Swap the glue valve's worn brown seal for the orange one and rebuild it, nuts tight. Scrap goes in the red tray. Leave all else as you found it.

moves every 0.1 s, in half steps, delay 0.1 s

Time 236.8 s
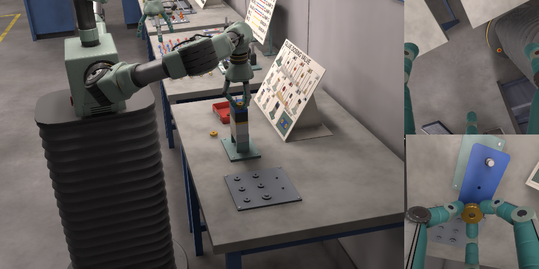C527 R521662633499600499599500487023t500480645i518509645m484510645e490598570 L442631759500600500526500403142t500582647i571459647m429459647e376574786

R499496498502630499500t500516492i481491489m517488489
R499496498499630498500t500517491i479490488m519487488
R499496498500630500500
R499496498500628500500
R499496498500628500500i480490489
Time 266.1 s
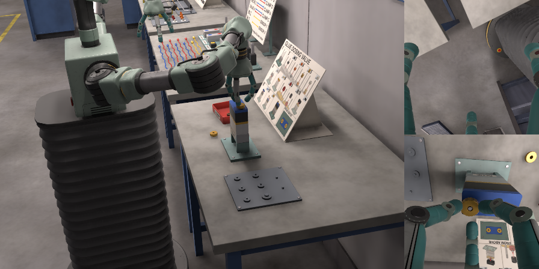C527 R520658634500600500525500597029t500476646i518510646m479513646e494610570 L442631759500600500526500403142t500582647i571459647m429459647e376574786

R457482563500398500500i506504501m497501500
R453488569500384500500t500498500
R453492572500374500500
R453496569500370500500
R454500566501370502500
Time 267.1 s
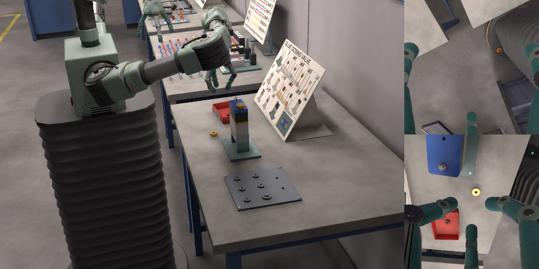C527 R503657662500600499401500511043t500470646i525515646m474515646e498601592 L441631759500600500526500403142t500582647i571459647m429459647e376574786

R473574538503384501500
R479582528500404500500
R483586519500440500500
R488592511
R492590507502492499500
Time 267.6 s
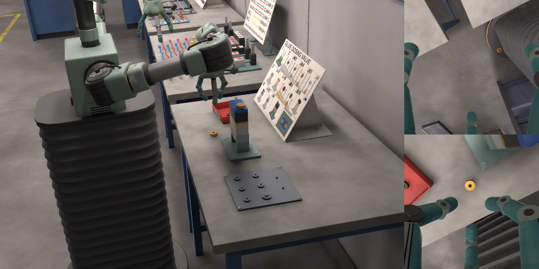C527 R497673670500600499424499435043t500470646i525515646m474515646e502608601 L441631759500600500526500403142t500582647i571459647m429459647e376574786

R496586502
R497568499
R496548497
R496524497
hold
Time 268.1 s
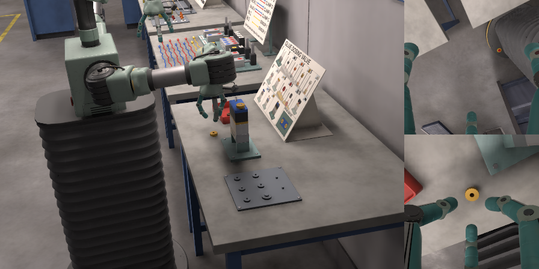C527 R496690672500600500426500433043t500470646i525515646m474515646e504619603 L442631759500600500526500403142t500582647i571459647m429459647e376574786

hold
hold
R501498497
hold
R499504498
R496512497
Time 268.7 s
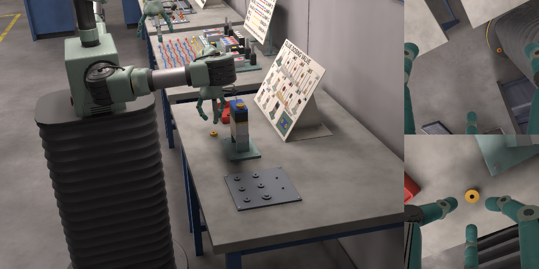C527 R496692672500600500426500433043t500470646i525515646m474515646e504620603 L441631759500600500526500403142t500582647i571459647m429459647e376574786

R496528497
R496548497
R496560497
R496564497
R496552497
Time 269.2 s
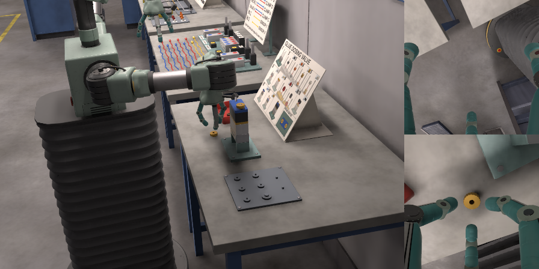C527 R496699672500600500426500433043t500470646i525515646m474515646e504626603 L441631759500600500526500403142t500582647i571459647m429459647e376574786

R498540496
R498522496
R498510496
hold
hold
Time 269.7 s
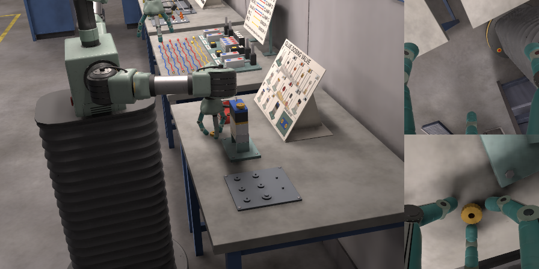C527 R496708671500600500426500433043t500470646i525515646m474515646e504631604 L441631759500600500526500403142t500582647i571459647m429459647e376574786

R499498498
hold
Rt500508500i496498500m504498500
Rt500510500
Rt500505500i496498500m504498500
Rt500504500i496498500m504498500
Ri496498500m504498500
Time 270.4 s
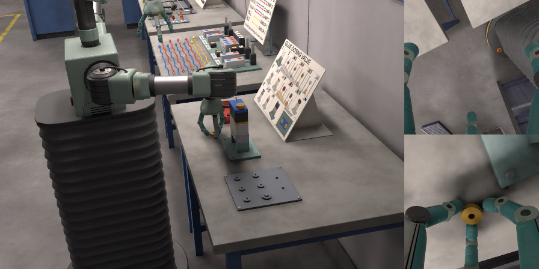C527 R496708671500600500426500433033t500478646i522513646m478513647e504631604 L441631759500600500526500403142t500582647i571459647m429459647e376574786

Ri496498500m504498500
Rt500504498i496497498m505497498
Rt500508496i490494495m510494495
Rt500511495i488493493m513492493
hold
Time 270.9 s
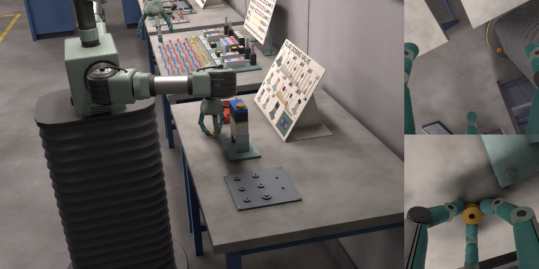C527 R496708671500600500426500433026t500480646i518510646m481511646e504631604 L441631759500600500526500403142t500582647i571459647m429459647e376574786

R499490498t500509496
R499478498i489495495
R499458498500494500500
R498440496500480500500
R498420496500456500500
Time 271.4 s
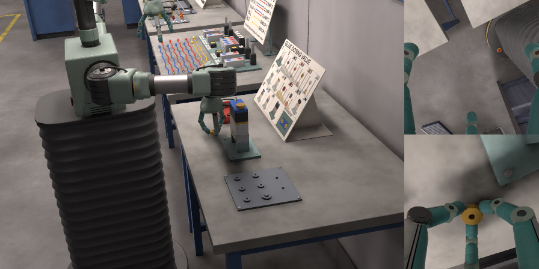C527 R496705671500600500426500432024t500481646i518510645m481511646e504630604 L441631759500600500526500403142t500582647i571459647m429459647e376574786

R498402496500426500500
R499390498500398500500
R501382497500378500500t500510496i488494495m513492493
R502384495500368500500t500511495i486493493m515491492
R504386491500364500500t500513494i484492492m517489491
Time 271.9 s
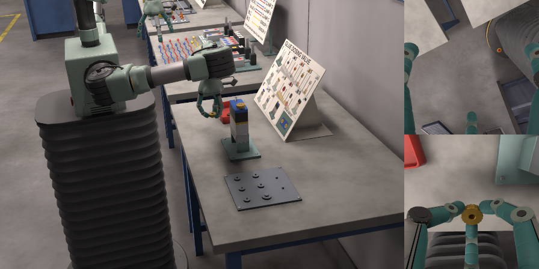C527 R496685671500600500474500403024t500481646i518510645m481511646e503612603 L441631759500600500526500403142t500582647i571459647m429459647e376574786

R510392485500364500500i483492491m518489490
R516398480500366500500
R526408472498370501500
R536420462498376501500
R547436452498380501500
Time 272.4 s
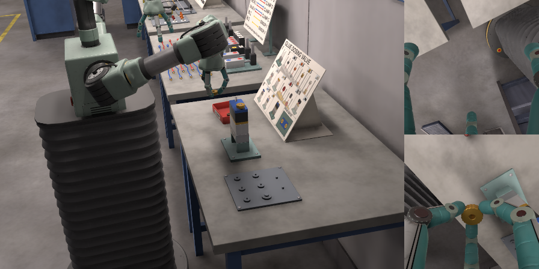C527 R499662668501600500568500427024t500481646i518510645m482511646e497594599 L441631759500600500526500403142t500582647i571459647m429459647e376574786

R558460439501382502500
R567480431500382500500
R567498431500394500500
R561508437500410500500
R545516453500436500500
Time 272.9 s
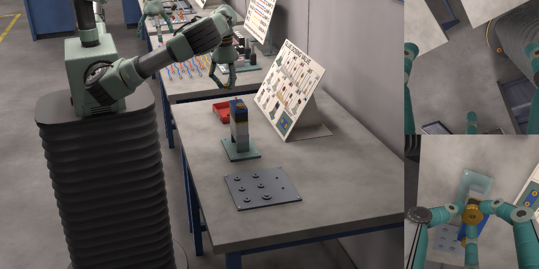C527 R512654656500600500600500506024t500481646i518510645m482511646e493589588 L441631759500600500526500403142t500582647i571459647m429459647e376574786

R527518469500458500500
R510512485499478498500
R502506495t500509496i488495495m513492494
Ri489496495m512492494
hold
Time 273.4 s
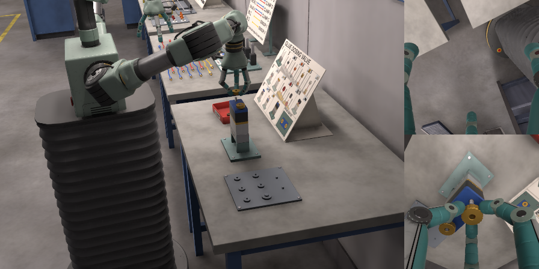C527 R518657650500600500593500537024t500481646i518510645m482511646e493592584 L442631759500600500526500403142t500582647i571459647m429459647e376574786

hold
hold
R496500497
R495504498
R493508499
R495510498
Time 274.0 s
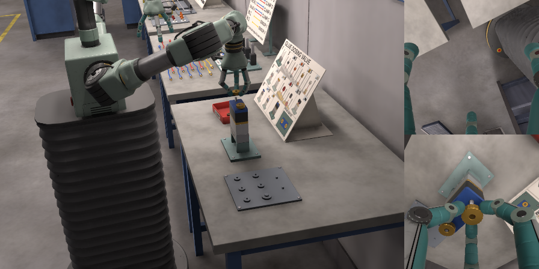C527 R518658650500600500593500537024t500481646i517510645m481510646e493592584 L441631759500600500526500403142t500582647i571459647m429459647e376574786

R496510497
R498512496
R499512498
R497512499
R497508499i489495495m513493493
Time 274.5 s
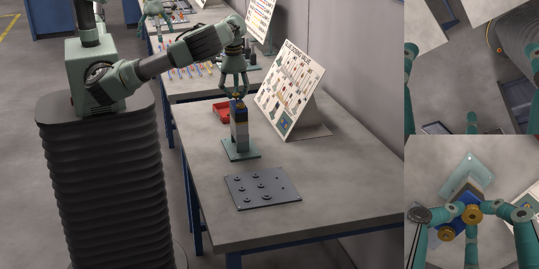C527 R517661650500600500593500537024t500481646i517510645m481510646e493594584 L441631759500600500526500403142t500582647i571459647m429459647e376574786

hold
R498500496
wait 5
R500498496
hold
hold
Rt500510496i487493494m514493493
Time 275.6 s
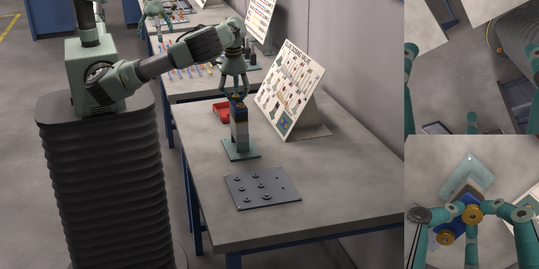C527 R517662650500600500593500537024t500481646i518511645m482511645e494594584 L441631759500600500526500403142t500582647i571459647m429459647e376574786

R501500497500506500500t500514493i482490490m519490489
R501500497500518500500t500516492i479489488m522488487
R499498498500540500500
R499498498500564500500t500516492m521488488
R499498498500594500500t500514493i481492490m517489490
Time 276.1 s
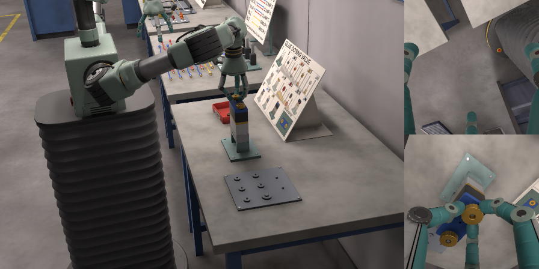C527 R517662650500600500597500523023t500482645i518509645m483511645e494595584 L441631759500600500526500403142t500582647i571459647m429459647e376574786

R499498498502616499500t500511495i485495493m512490493
R499498498501630497500
R500498496499634498500t500512494i484494492m514490492
R500498496500636500500t500514493i481493491m516489491
R500498496500636500500t500516492i479492489m518487489
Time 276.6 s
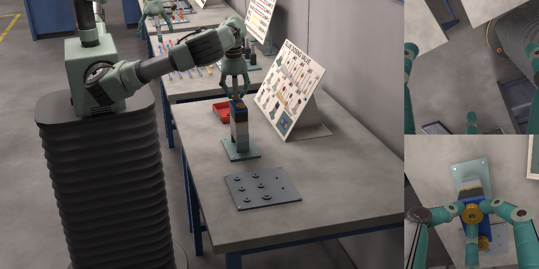C527 R518662650500600500579500439024t500481646i518509645m483511645e494596584 L441631759500600500526500403142t500582647i571459647m429459647e376574786

R500498496500636500500t500517491i478491488m519487488
R498498496500636500500
R498498496500636500500
R498498496500636500500
R497498495500636500500
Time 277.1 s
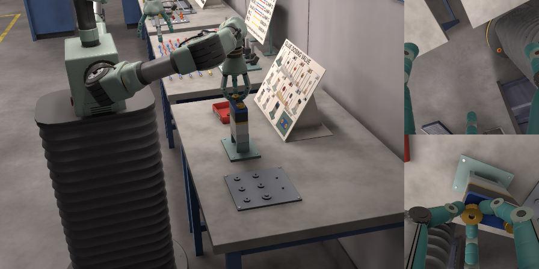C527 R518662650500600500489500401023t500481645i518510645m483510645e495599583 L441631759500600500526500403142t500582647i571459647m429459647e376574786

R497498495500636500500
R498498496500636500500
R498498496500636500500
R498498496500636500500
R498498496500634500500
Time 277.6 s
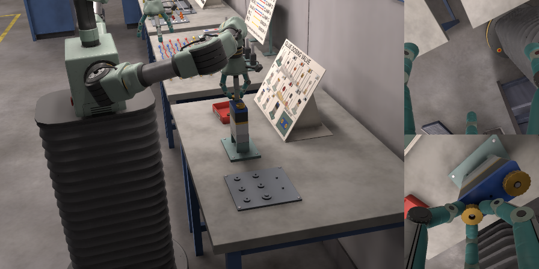C527 R518663650500600500410500457023t500482645i517510645m483511645e496602583 L441631759500600500526500403142t500582647i571459647m429459647e376574786

R498498496500634500500
R498498496500636500500
R498498496500636500500
R499498498500636500500
R499498498500636500500
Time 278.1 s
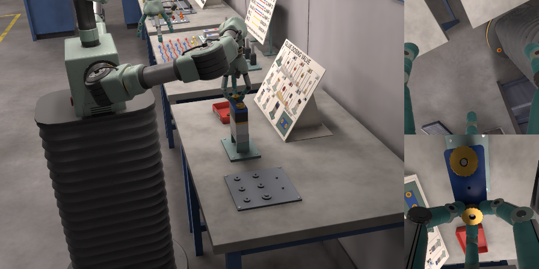C527 R518663650500600500416500554023t500482645i517510645m483511645e497606582 L441631759500600500526500403142t500582647i571459647m429459647e376574786

R499498498500636500500e506514506
R499498498500636500500t500516492m519486488
R499498498500634500500
R501498497500634500500
R502498499500628500500
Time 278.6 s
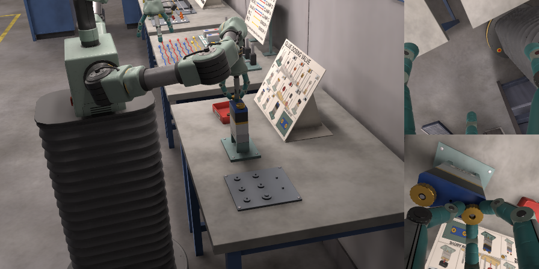C527 R518663650500600500502500600023t500482645i518510645m483511645e498609582 L441631759500600500526500403142t500582647i571459647m429459647e376574786

R502498499502592499500
hold
hold
hold
hold
